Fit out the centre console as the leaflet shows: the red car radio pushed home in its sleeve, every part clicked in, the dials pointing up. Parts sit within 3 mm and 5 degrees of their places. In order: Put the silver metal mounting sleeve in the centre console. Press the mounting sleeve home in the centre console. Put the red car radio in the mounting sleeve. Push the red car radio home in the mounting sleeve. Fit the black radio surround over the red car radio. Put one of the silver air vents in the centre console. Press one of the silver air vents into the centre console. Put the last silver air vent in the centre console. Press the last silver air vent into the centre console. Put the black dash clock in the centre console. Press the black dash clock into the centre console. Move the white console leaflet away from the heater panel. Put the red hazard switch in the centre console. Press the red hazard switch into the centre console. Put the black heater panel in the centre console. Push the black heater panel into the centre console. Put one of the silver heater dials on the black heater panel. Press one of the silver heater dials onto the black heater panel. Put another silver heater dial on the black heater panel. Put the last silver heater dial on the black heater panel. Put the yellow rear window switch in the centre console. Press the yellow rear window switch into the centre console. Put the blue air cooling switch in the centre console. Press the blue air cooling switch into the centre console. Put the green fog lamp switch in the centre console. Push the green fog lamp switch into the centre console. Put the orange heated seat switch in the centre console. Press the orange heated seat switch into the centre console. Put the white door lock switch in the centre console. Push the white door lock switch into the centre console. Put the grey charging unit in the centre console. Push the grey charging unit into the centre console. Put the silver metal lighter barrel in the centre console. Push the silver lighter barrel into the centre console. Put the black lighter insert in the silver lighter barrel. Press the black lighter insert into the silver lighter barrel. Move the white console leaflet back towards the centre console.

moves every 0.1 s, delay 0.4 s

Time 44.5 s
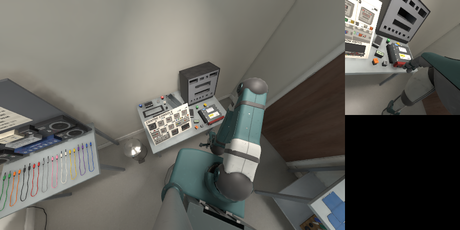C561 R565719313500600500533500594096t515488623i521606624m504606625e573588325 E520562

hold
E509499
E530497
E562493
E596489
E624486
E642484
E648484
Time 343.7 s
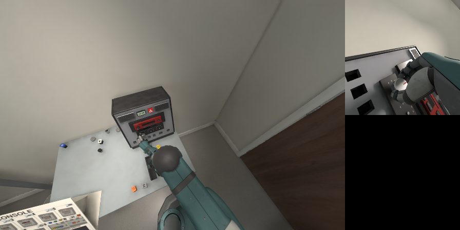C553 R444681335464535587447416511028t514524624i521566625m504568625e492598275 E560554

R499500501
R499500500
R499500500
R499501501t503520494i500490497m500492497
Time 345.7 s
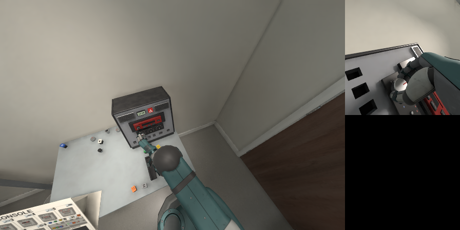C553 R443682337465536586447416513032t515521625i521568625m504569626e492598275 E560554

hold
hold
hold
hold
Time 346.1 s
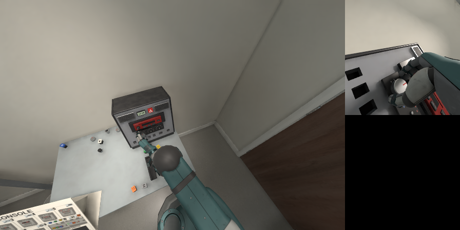C553 R443682337465536586447416513050t515514625i521579626m504580626e492598275 E560554

R501499499
R502499498
R502500499
R502500499
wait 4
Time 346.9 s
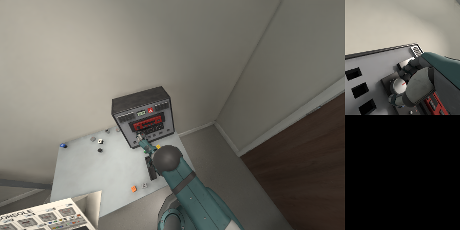C553 R444682337465536586447416513051t515514625i521579625m504580626e492598275 E560554

Rt500513500i500488500m500488500
hold
Rt500512500i500489500m501488500
Rt500506499i500496499m501498499
Rt501517495i500491497m500496497
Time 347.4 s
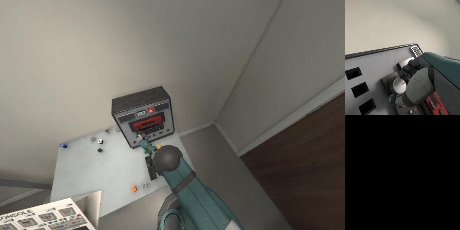C553 R444682337465536586447416513050t515514625i521579625m504579626e492598275 E560554

Rt503527491i499485495m500493496
Rt503527491i499484495m500491497
Rt502527491i499482495m501489497
hold
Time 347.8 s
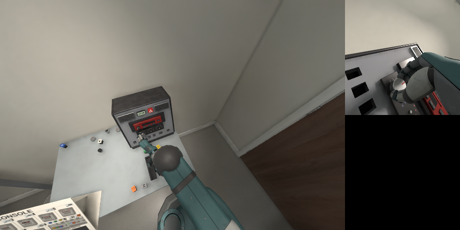C553 R444682337465536586447416513031t515524625i521569625m504570626e492598275 E560554

hold
hold
R500501501501500501500
Rt502525492i499485495m500491497
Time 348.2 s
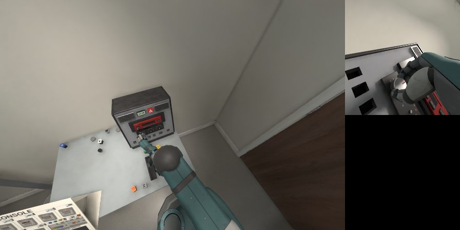C553 R444682337465536586447416513028t516526624i521568625m504569625e492598275 E560554

R500501502501500501500t502524492
R499501503501500501500
R499502503502500501500t502523493i499486496
R499502503
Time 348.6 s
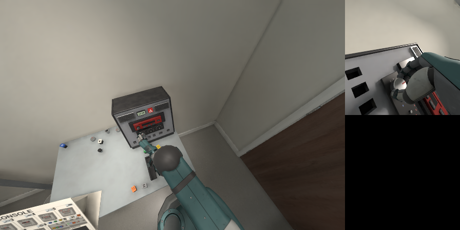C553 R444682337465535587447416513028t515526624i522567625m504569625e492599275 E560554

R498502504t502525492i499485496
hold
hold
Rt501513497i499492498m500495499
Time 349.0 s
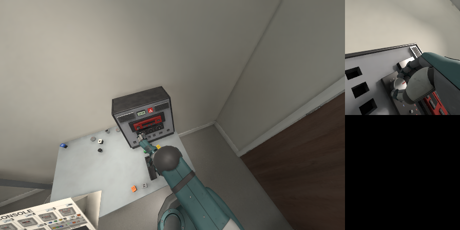C553 R444682337464533587449415511028t515526624i522567625m504569625e492601276 E560554

Rt500499500i499500500m500499500
Rt500498500i500502500m500502500
Rt500496500i500504500m500504500
Rt500490500i500511500m500511500
Rt500490500i500512500m500512500
R500500501t500493500i500512500m501512500
